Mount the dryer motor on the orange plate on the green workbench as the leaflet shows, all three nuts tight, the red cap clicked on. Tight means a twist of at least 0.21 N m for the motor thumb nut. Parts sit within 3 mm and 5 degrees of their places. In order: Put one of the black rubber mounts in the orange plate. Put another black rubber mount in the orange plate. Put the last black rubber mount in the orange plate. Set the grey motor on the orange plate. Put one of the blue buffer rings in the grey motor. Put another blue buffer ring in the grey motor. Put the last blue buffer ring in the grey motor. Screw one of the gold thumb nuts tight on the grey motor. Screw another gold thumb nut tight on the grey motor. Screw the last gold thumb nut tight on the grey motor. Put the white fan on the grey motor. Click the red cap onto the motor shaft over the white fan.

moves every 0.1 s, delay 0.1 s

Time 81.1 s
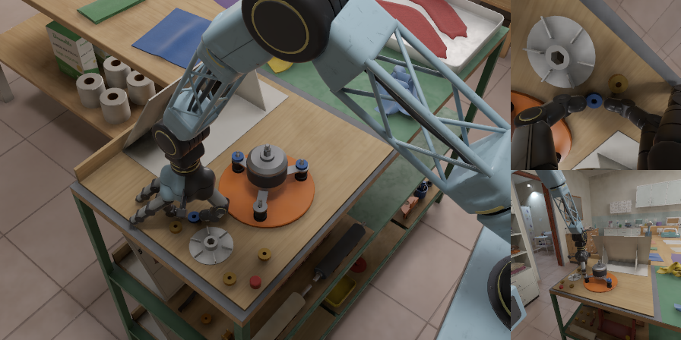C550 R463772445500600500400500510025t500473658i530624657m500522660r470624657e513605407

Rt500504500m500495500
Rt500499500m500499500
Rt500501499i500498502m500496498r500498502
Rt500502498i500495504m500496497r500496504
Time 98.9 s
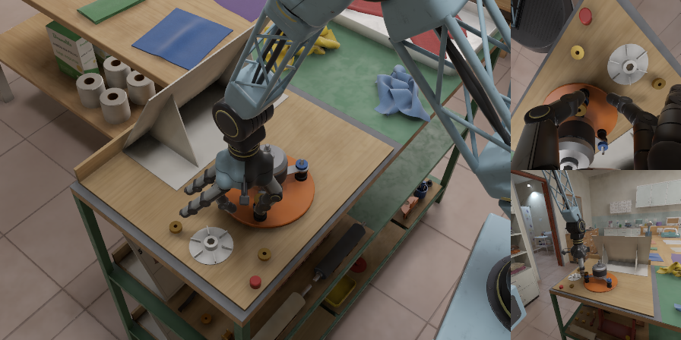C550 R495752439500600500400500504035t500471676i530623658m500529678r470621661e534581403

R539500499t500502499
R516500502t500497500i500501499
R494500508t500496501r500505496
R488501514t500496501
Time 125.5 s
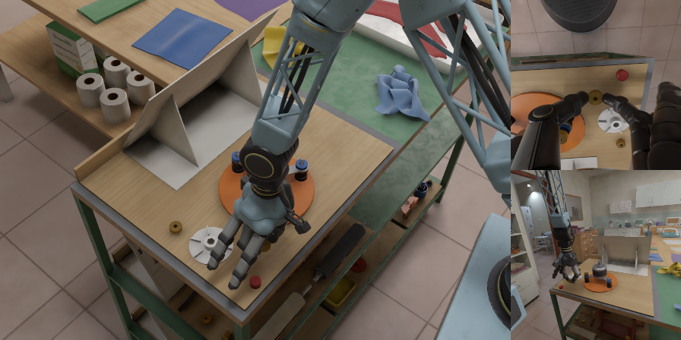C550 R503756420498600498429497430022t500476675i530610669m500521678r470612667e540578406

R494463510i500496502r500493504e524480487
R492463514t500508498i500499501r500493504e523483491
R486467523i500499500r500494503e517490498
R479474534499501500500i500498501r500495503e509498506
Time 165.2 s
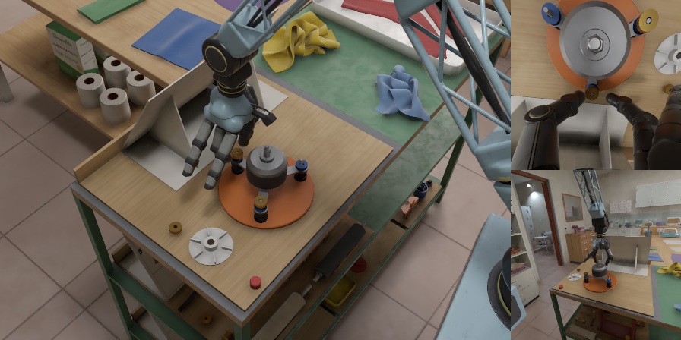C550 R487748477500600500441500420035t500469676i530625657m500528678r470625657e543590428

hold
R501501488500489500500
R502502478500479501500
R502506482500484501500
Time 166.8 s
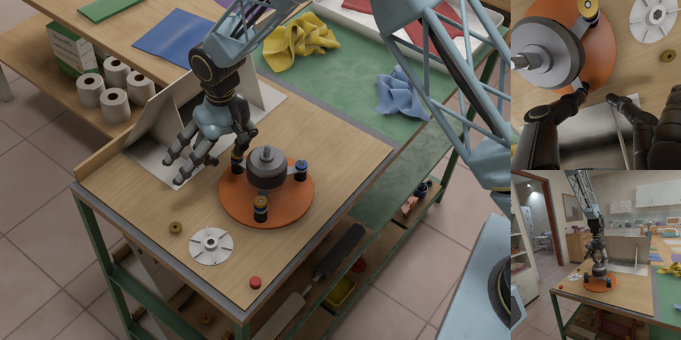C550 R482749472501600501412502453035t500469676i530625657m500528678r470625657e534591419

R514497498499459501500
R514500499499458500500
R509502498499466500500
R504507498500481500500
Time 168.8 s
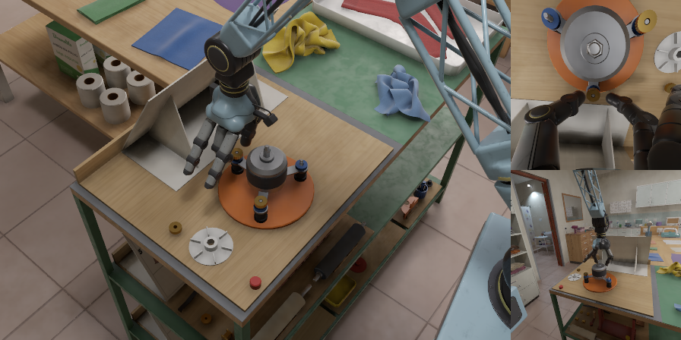C550 R488748477500600500440500420035t500469676i530625657m500528678r470625657e543590426

hold
hold
hold
R499498499
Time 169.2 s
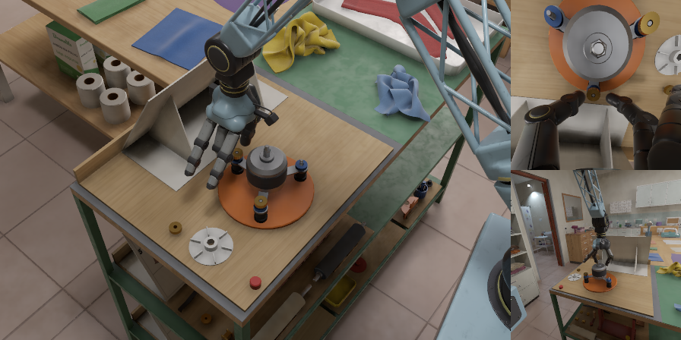C550 R487747476500600500441500420035t500469676i530625657m500528678r470625657e543590427

R496492496500502500500t500498500m500502500
R491488491500503500500
R480495478500507501500m500502500
R470507466499510501500
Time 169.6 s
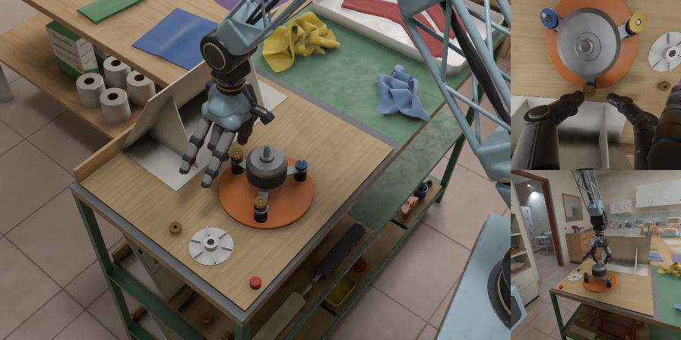C550 R485744474500600501438500422038t500468676i530625657m500530678r470625657e543588425

R465515459499512501500
R464516457499513501500
R464515457499514501500
R463516459499513501500e467512474
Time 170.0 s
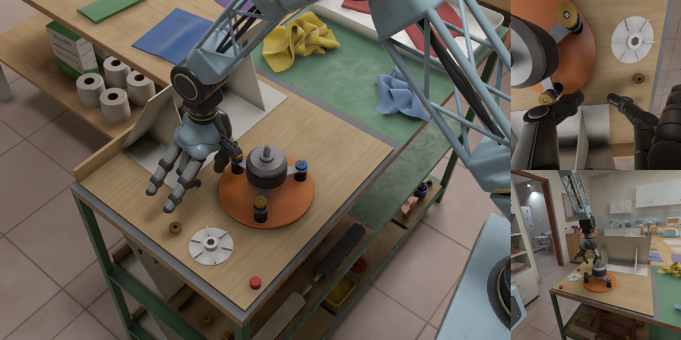C550 R470750456498600499424498435039t500468676i530625657m500530678r470625657e533590417

R465516461499512501500e469512475
R469513465500510501500e476510478
R479508475500507501500
R487504485500504501500
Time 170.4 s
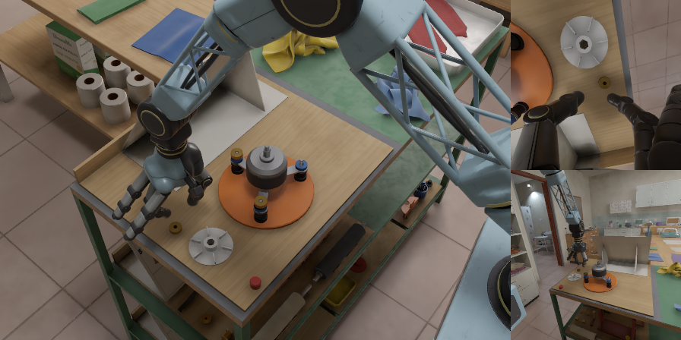C550 R456756440497600499414497448039t500467676i530625657m500530678r470625657e520595406

R494501493499502500500
hold
hold
hold
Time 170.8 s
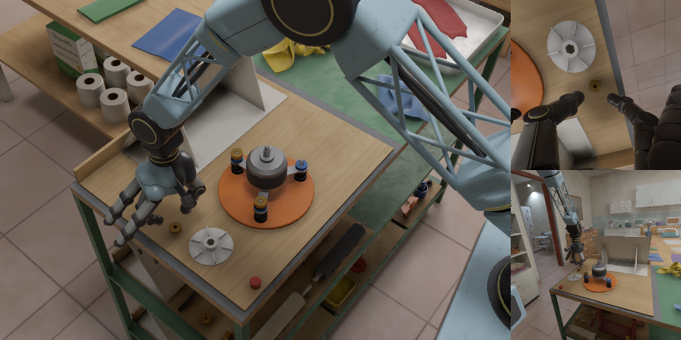C550 R454757438497600498413497451039t500467676i530625657m500530678r470625657e518596404

R500500500
hold
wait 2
R501507499
R501515497
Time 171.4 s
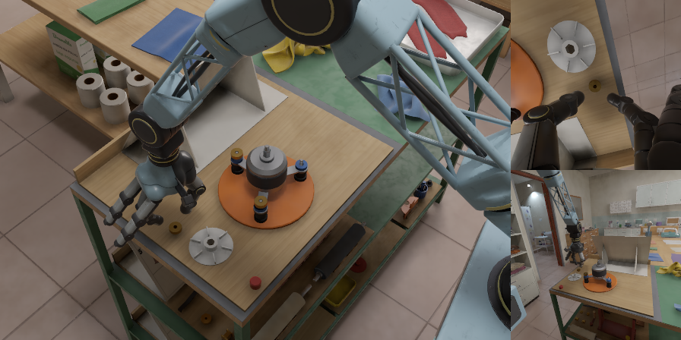C550 R453757438497600498413497451039t500467676i530625657m500530678r470625657e518596404

R500521497
R500520498
R500516499
R500511499501500501500
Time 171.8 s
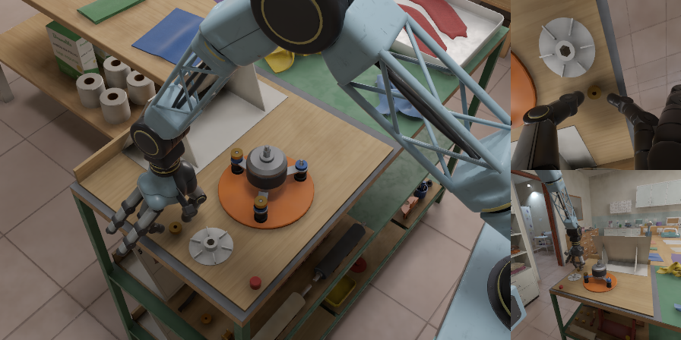C550 R454764437498600498413497451039t500467676i530625657m500530678r470625657e515601406

hold
R501501499
hold
hold
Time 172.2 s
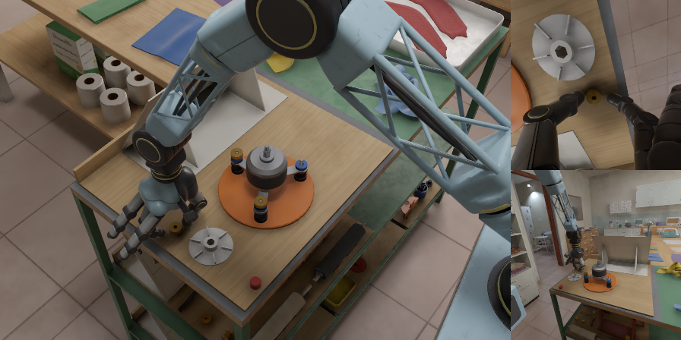C550 R454767436497600499413497451039t500468676i530625657m500530678r470625657e514603406

Rt500502500m500498500
Rt500505500m500495500
hold
Rt500505500m500495500
Rt500505500m500495500
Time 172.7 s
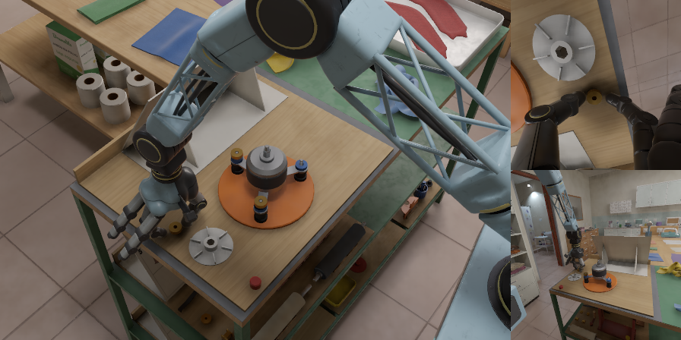C550 R454767436497600499413497451033t500471676i530625657m500527678r470625657e514603406

Rt500505500m500495500
Rt500505500m500495500
Rt500502500m500498500
Rt500504499i500499500m500493498r500499501
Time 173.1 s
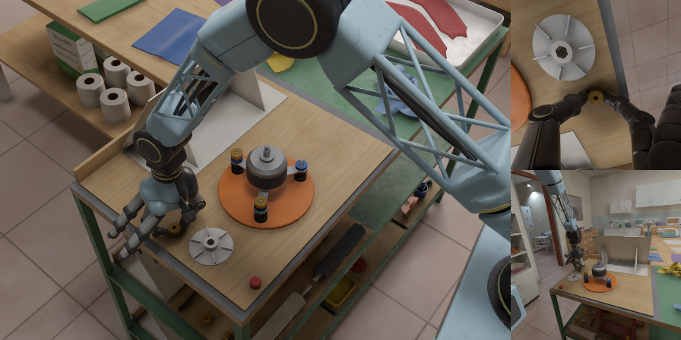C550 R454767436497600499413497451025t500475676i530625657m500523679r470625657e514602406

Rt500509497i500496504m500486495r500493506
R500499500t500512496i500492507m500482493
R500489500i500492506m500484494r500492506
R500479500i500492506r500492506
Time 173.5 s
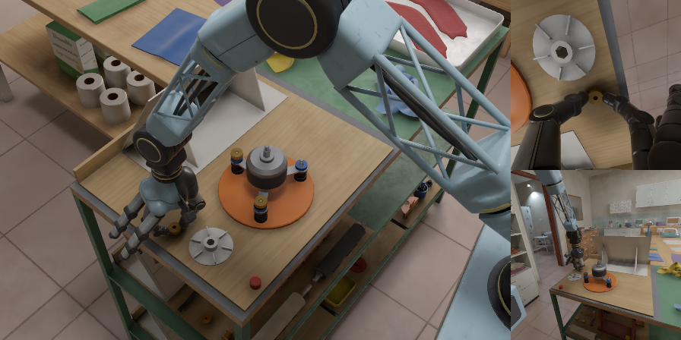C550 R454767436497600499413497451022t500476676i530621660m500521678r470620661e514602406

R500469500i500492506r500492506
R501466500500501500500i500492505r500492505
R502464501499502500500i500492505r500492505
R505463502499503499500i500492505r500492505
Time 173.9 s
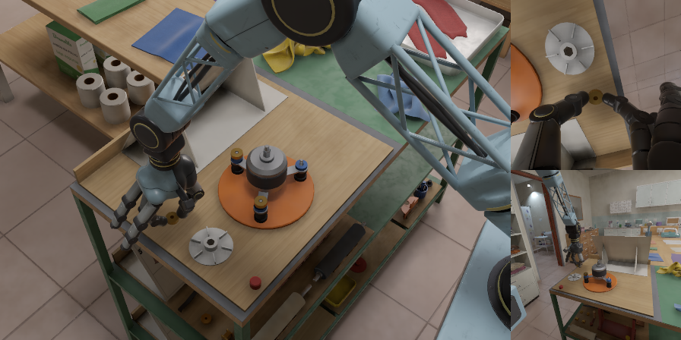C550 R454755436496600499413496451021t500476676i530611668m500521678r470611667e519595403

R508461502500505499500i500492505r500492505
R511459502500507499500i500492504r500492505e519474484
R517459504500511499500i500495503r500493504e522473483
R525462506500517499500e524474484
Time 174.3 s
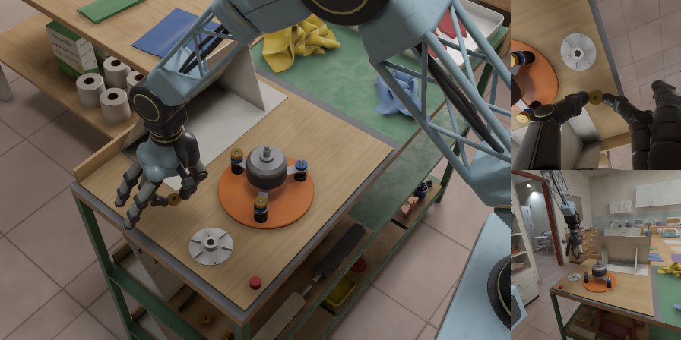C550 R457739437497600499409497458021t500476676i530601674m500521678r470602673e527584398

R538470509499525499500i500496501e525474485
R550479511499532499500i500498501e525476486
R556491515500538499500
R559498518500540499500i500498501r500499500
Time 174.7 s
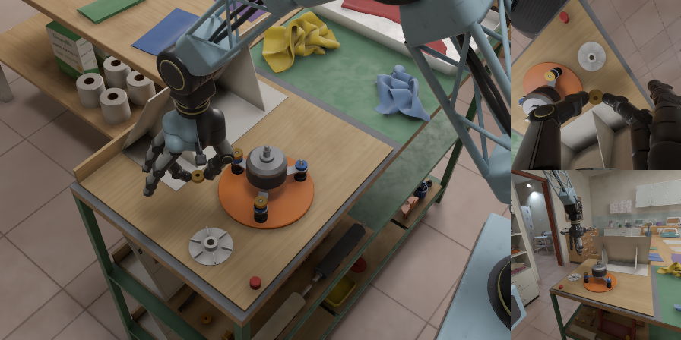C550 R472726441497600500400497492021t500476676i530596676m500521678r470598675e538573392

R557501522500541499500
R554500527500541499500i500499500r500499500
R551500533500541499500i500499500r500498501
R549501537500541499500
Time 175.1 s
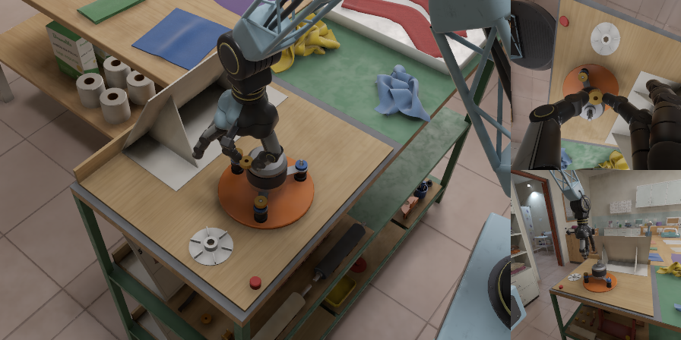C550 R496725450497600501414497550021t500476676i530595676m500521678r470596676e545568390

R548502540500540499500
R546505539501539499500
R538516532501532500500
R528528522501522500500
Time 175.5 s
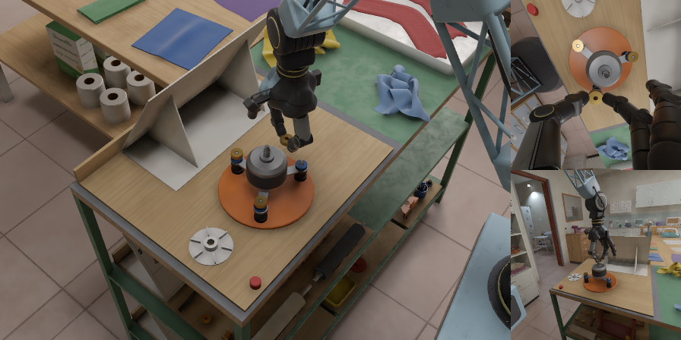C550 R517726467499600502458497591021t500476676i530595676m500521678r470595677e546569395

R515528513501512500500
R505520504
R501509500
R500503499
